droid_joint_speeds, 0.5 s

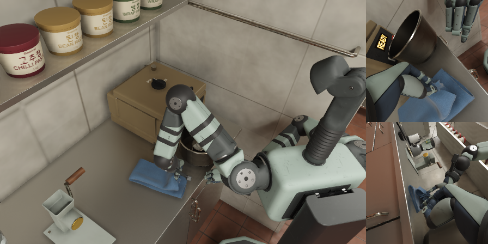R joints 70 -1 60 114 -16 41 -129, 247 238 55, 28 48 -83, -6 87 49, 0, tips 18 37 68, 14 40 105, 5 37 63, -8 34 56. L joints 137 28 -54 136 -51 3 -89, 291 362 67, -10 6 -99, -85 51 11, 0, tips 14 -29 105, 16 -44 106, 5 -38 53, -8 -36 47. Torso joints 772. Camera -389 519 1086, 69 -17 -71, -19 -98 5

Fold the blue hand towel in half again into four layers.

[0.00, 0.00, 0.00, 0.00, 0.00, 0.00, 0.00, 1.00, 0.000, 0.000, 0.000, 0.000, 0.000, 0.000, 0.000, 0.000, 0.000, 0.000, 0.000, 0.000, -0.17, 0.22, 0.17, 0.01, -0.03, 0.19, -0.19, 1.00, 0.000, 0.000, 0.000, 0.000, 0.000, 0.000, 0.000, 0.000, 0.000, 0.000, 0.000, 0.000, 0.000]
